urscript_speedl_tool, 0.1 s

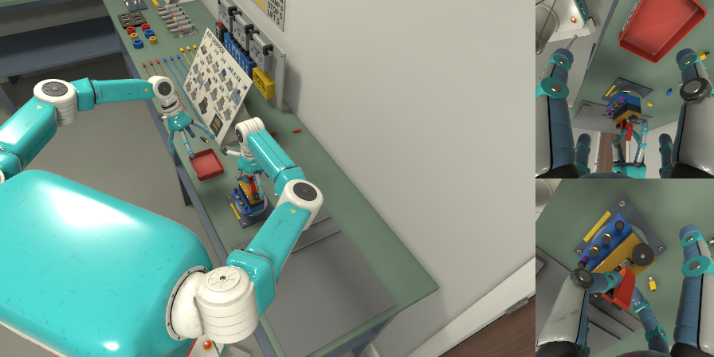R -27 926 750, 0 100 0, 88 0 47, 9, tips 0 -13 120, 76 0 122, 0 10 119, -76 0 122. L -228 889 868, 37 90 -25, -14 32 94, 126, tips 0 73 123, 73 0 123, 0 -73 123, -73 0 123. Base. Camera 1057, 2 77 63, 100 -3 0

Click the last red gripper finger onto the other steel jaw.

speedl(in_tool([0.010, -0.013, 0.009, 0.01, -0.01, 0.17]), a=5) # right
rq_move(255) # right
set_thumb([0.000, 0.000, 0.000]) # right
set_index([0.000, 0.000, 0.000]) # right
set_middle([0.000, 0.000, 0.000]) # right
set_ring([0.000, 0.000, 0.000]) # right
speedl(in_tool([0.000, 0.000, 0.000, 0.00, 0.00, 0.00]), a=5) # left
rq_move(0) # left
set_thumb([0.000, 0.000, 0.000]) # left
set_index([0.000, 0.000, 0.000]) # left
set_middle([0.000, 0.000, 0.000]) # left
set_ring([0.000, 0.000, 0.000]) # left
set_base([0.000, 0.000, 0.00])
